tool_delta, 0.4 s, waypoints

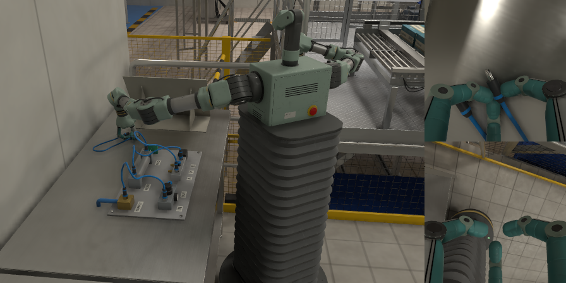R 438 724 2062, 6 99 16, 94 0 -33, 22, tips 0 -19 132, 17 10 133, -16 10 133. L -388 912 1796, 16 97 18, 73 1 -68, 9, tips 0 16 132, 5 -8 130, -9 -8 129. Base. Camera 912, 0 46 89, 100 0 0

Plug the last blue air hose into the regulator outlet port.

R500500499500500500499i500499501m500500500 L508502480500500507491t500478485i481516477m521514480 B500500500
